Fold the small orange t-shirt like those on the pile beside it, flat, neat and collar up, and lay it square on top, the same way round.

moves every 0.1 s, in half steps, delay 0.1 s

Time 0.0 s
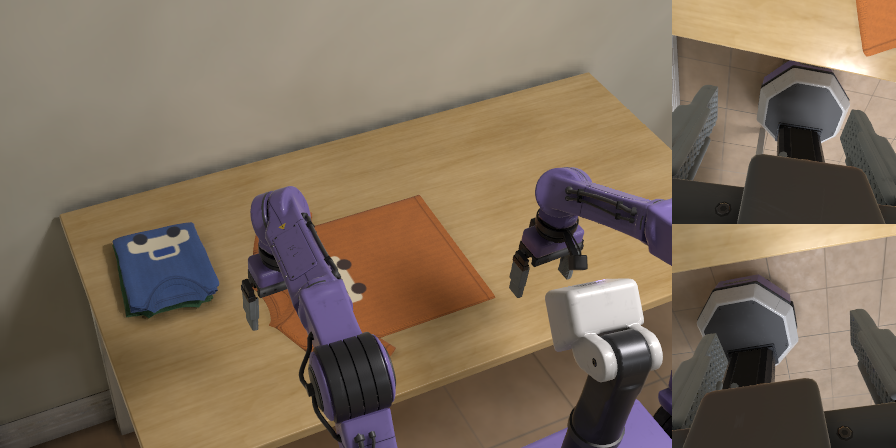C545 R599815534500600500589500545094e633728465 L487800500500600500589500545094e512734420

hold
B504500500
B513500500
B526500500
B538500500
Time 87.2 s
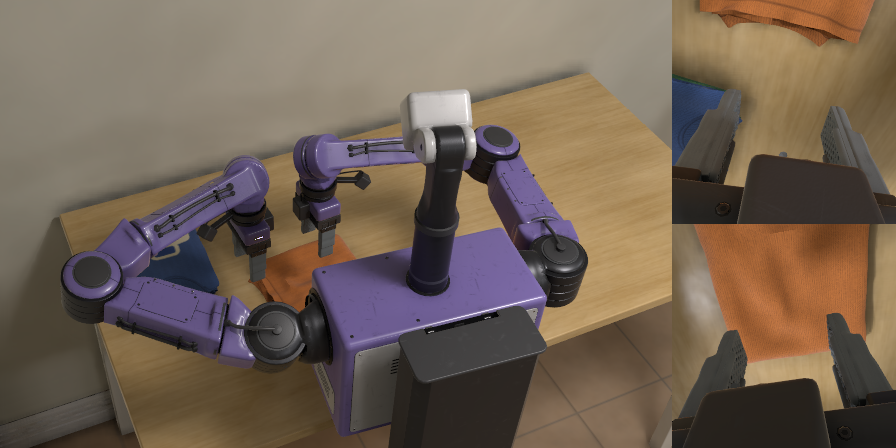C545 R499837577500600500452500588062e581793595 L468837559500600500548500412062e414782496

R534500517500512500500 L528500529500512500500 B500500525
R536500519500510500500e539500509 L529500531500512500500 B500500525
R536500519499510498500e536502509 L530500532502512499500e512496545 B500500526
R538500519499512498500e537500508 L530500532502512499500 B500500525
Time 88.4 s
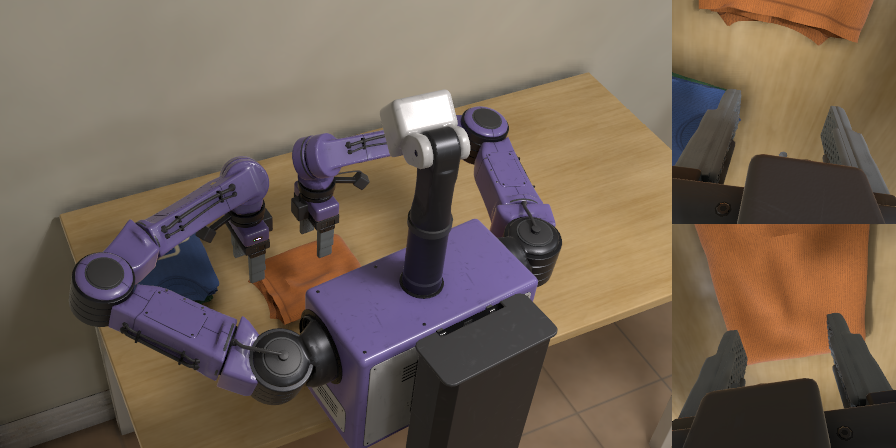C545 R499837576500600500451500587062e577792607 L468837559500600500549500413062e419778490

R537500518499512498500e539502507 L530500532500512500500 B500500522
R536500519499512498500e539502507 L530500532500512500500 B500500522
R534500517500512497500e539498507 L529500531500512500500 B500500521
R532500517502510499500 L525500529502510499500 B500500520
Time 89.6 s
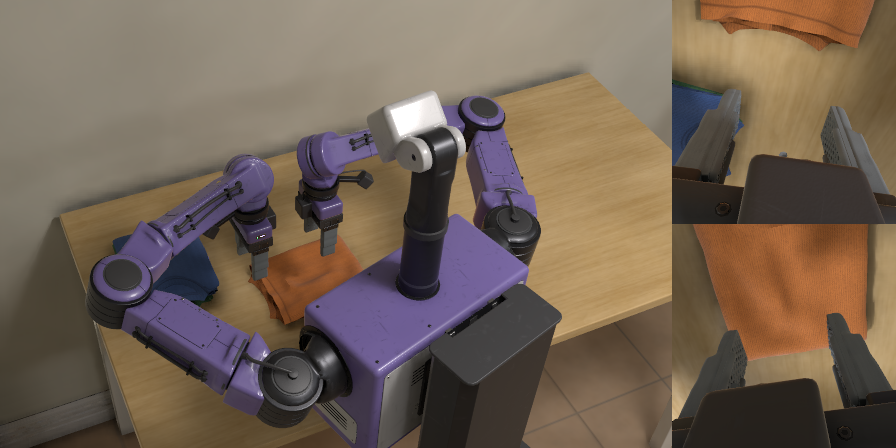C545 R501837577500600500454500589062e576791614 L469837560500600499547499411062e426777489

R519500509499506498500 L514500517502506499500 B500500508
R516500508e516504501 L512500514500506500500 B500500506
R512500506500504500500e513504501 L510500510500504500500 B500500505
R511500505e510508500 L509500509 B500500503
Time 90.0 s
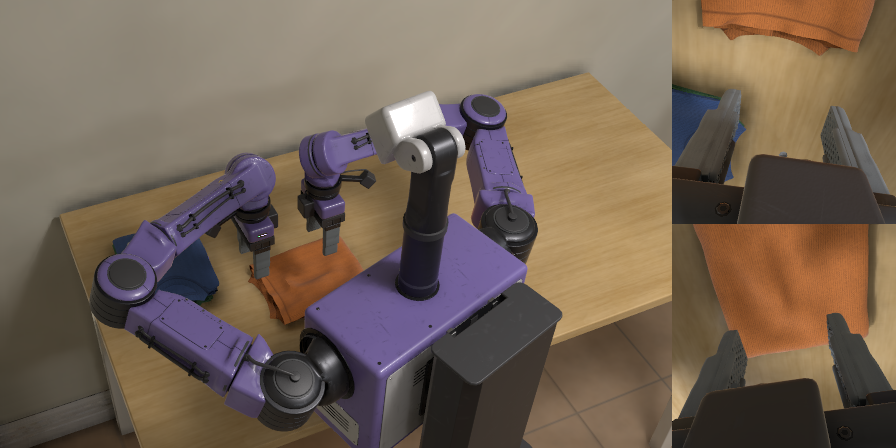C545 R502837578500600499454500589062e576791615 L470837562500600500545500411062e427777489

R509500506500504500500e510502500 L507500507500502500500
R508500504 L506500505500502500500
L505500504
R504500502 L505500504500502500500
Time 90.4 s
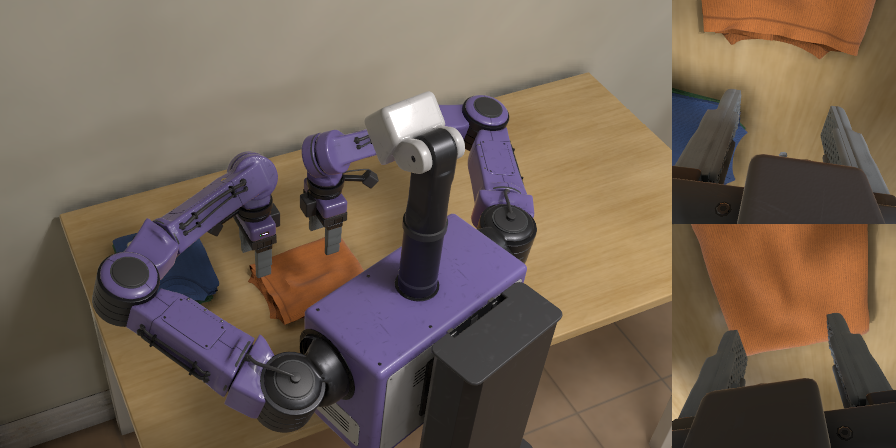C545 R503837578500600499456500590062e578792616 L471837562500600500545500411062e428777490

R503500500
hold
hold
hold
R492500506500488500500 L501500492500486500500
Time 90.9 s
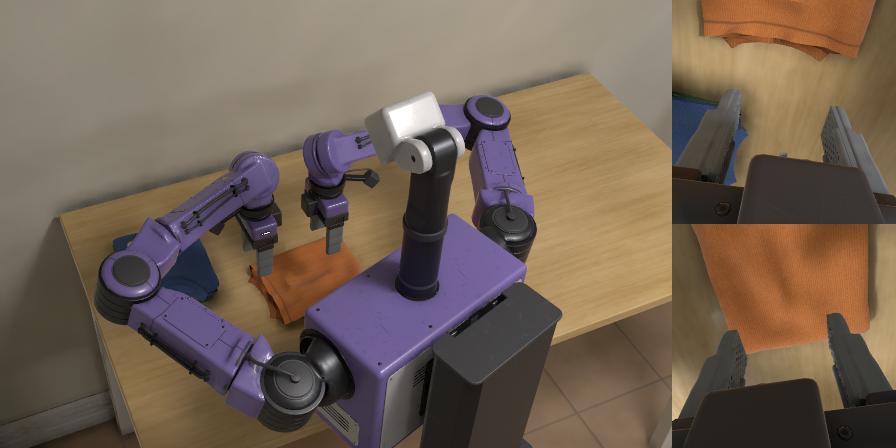C545 R504837579500600499456500590062e578792616 L472837563500600500544499410062e429777491

R486502512500474500500 L501502484500474500500
R480504517500464500500 L504504478500464500500
R477504516500462500500 L504504478500462500500
R476506515500462500500e480520499 L507504478499460498500e498488487
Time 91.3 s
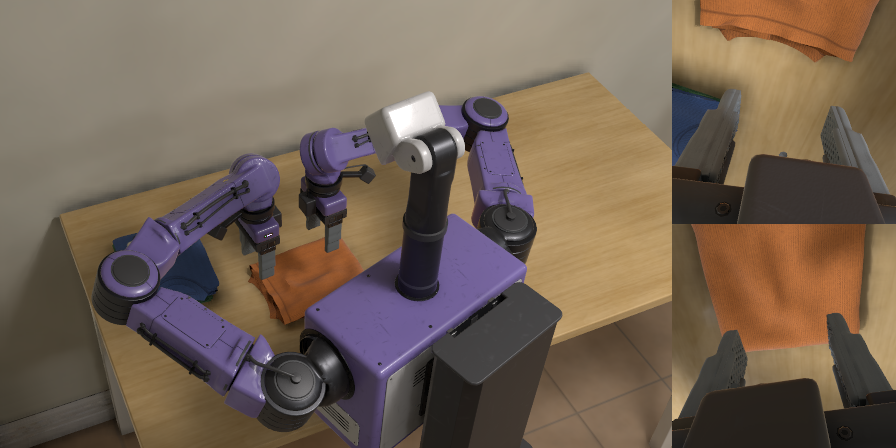C545 R502837580500600499445501584062e577793616 L472837561500600500554500416062e428775489

R476508515499462498500e477522499 L508506480499462498500e499490488
R474508516499462498500e477524499 L509508481499462498500e499494491
R473510514499460498500 L509510481499462498500
R474510511500460500500 L510510483499460498500
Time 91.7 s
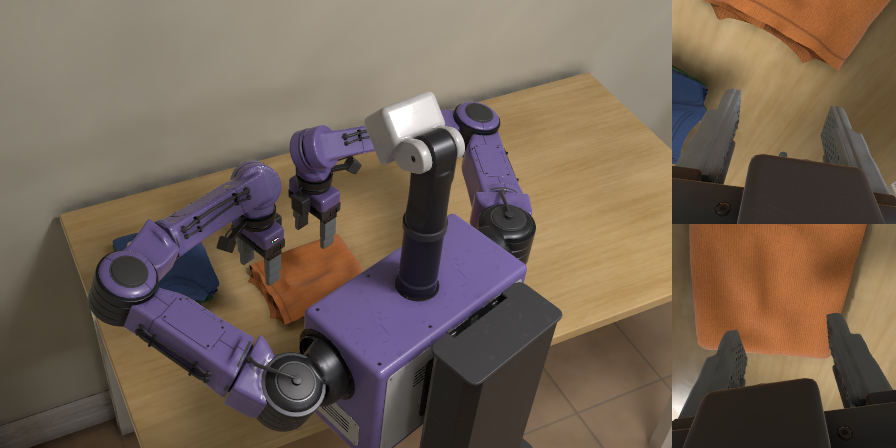C545 R497838583501600499428502569062e573796615 L473838557501600499572499431062e428773487

R473510510500462500500 L511510485499462498500
R471512508500462500500 L512510486499462498500
R470512506499462498500 L512512486499462498500
R470512506499462498500e471524494 L514512488499462498500
